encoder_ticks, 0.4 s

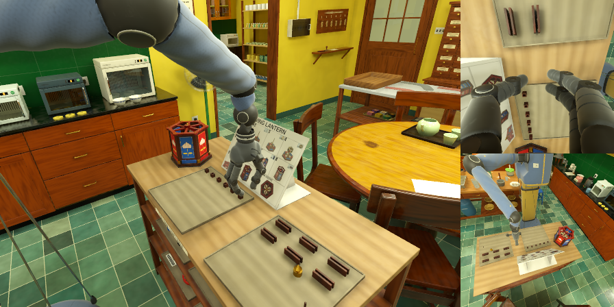R joints 96 48 -124 84 -62 7 -45, 807 -478 145, -3 -1 -100, -99 16 2, 35, tips 0 -29 176, 15 28 178, -15 28 178. Torso joints 901. Base. Camera 307 -1088 679, 52 72 -45, 80 -60 -5
3142,2596,637,3006,1337,2128,1540,35,0,-29,176,15,28,178,-15,28,178,901,0,0,2048

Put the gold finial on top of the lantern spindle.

3129,2661,612,2943,1364,2143,1461,33,0,-28,176,15,27,178,-15,27,178,897,0,0,2048
